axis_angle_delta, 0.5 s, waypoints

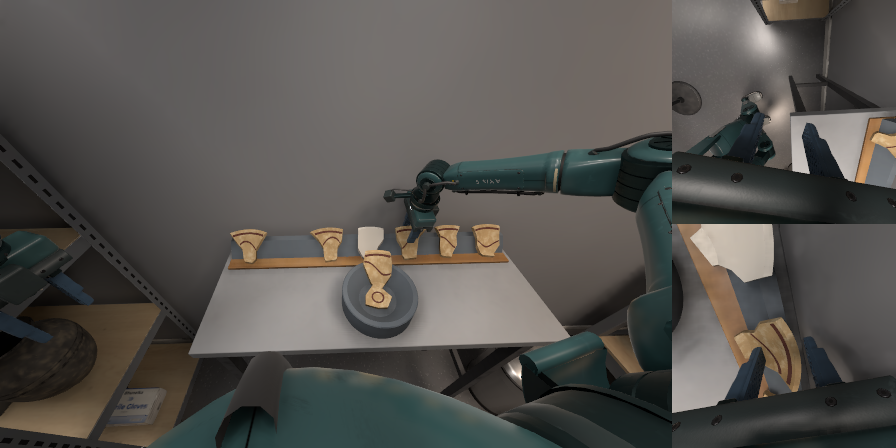R 517 -357 72, 18 -4 -98, 96 -22 18, 47. L 366 330 212, 0 -1 -100, 87 -49 0, 47. Base. Head -15 42. Camera 110 -22 534, 72 -19 -67, -26 -97 0

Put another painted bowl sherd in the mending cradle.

right position: 0.2 0.0 -0.8; rotation: -0.22 -0.96 0.20 0.2; gripper: 0.7
left position: 0.0 0.0 0.0
base: 0.0 0.0 0.0
head: 0.1 -0.1
